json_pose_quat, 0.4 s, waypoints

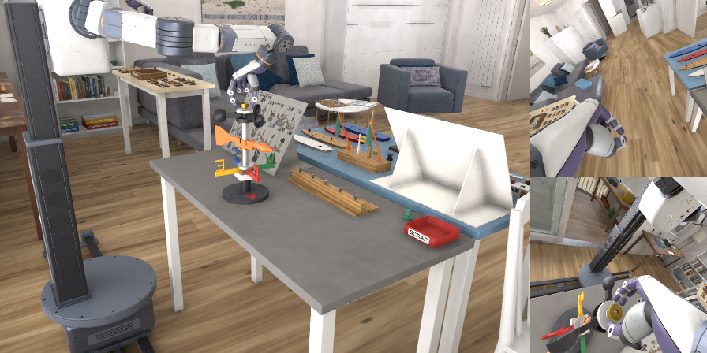R 440 -468 319, 0 1 -100, -67 74 0, 38, tips 15 20 124, 24 73 125, 6 74 126, -10 40 66, -22 39 60. L 419 402 513, 5 -13 -99, -94 -35 0, 0, tips 15 -38 125, 16 -56 126, 6 -44 74, -10 -40 66, -22 -39 59. Base. Camera -224 -1683 598, 49 80 -36, 85 -52 0
{"right": {"position": [0.440, -0.468, 0.319], "rotation": [0.004, -0.360, 0.933, 0.003], "gripper": 0.038, "thumb": [0.015, 0.020, 0.124], "index": [0.024, 0.073, 0.125], "middle": [0.006, 0.074, 0.126], "ring": [-0.010, 0.040, 0.066], "little": [-0.022, 0.039, 0.060]}, "left": {"position": [0.419, 0.402, 0.513], "rotation": [0.040, 0.819, -0.570, 0.058], "gripper": 0.000, "thumb": [0.015, -0.038, 0.125], "index": [0.016, -0.056, 0.126], "middle": [0.006, -0.044, 0.074], "ring": [-0.010, -0.040, 0.066], "little": [-0.022, -0.039, 0.059]}, "base": [0.000, 0.000, 0.000]}

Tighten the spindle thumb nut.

{"right": {"position": [0.441, -0.470, 0.319], "rotation": [-0.002, -0.390, 0.921, -0.002], "little": [-0.021, 0.039, 0.060]}, "left": {"rotation": [0.040, 0.819, -0.570, 0.059], "thumb": [0.014, -0.039, 0.124], "middle": [0.006, -0.044, 0.075], "ring": [-0.010, -0.041, 0.066], "little": [-0.021, -0.039, 0.059]}}
